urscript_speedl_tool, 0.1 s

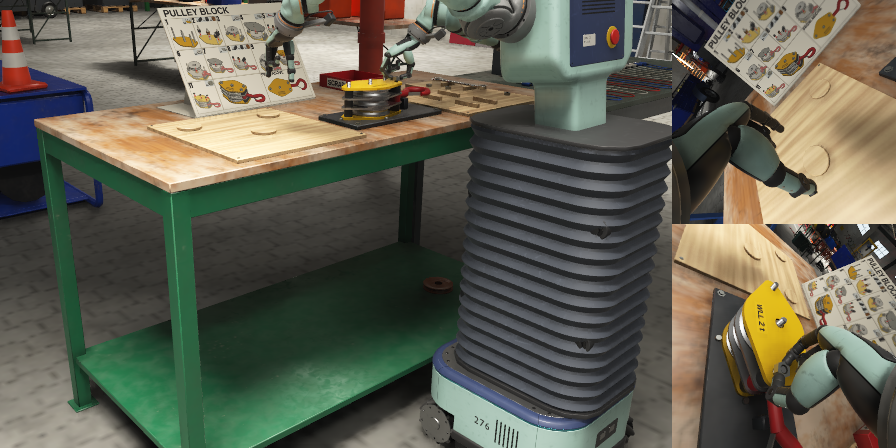R 161 303 1861, 0 100 0, -100 0 -1, 6, tips 15 27 90, 15 54 92, 6 38 53. L -124 254 1619, 0 100 1, 67 0 -75, 48, tips 13 2 105, 12 -81 106, 5 -37 62. Base. Camera 1248, 0 35 94, 100 -1 0

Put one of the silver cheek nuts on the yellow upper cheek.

speedl(in_tool([-0.002, 0.005, 0.004, -0.03, 0.01, -0.73]), a=5) # right
rq_move(232) # right
set_thumb([0.000, 0.000, 0.000]) # right
set_index([-0.002, 0.010, 0.000]) # right
set_middle([0.000, 0.000, 0.000]) # right
speedl(in_tool([0.000, 0.000, 0.000, 0.00, 0.00, 0.00]), a=5) # left
rq_move(103) # left
set_thumb([0.000, 0.000, 0.000]) # left
set_index([0.000, 0.000, 0.000]) # left
set_middle([0.000, 0.000, 0.000]) # left
set_base([0.000, 0.000, 0.00])
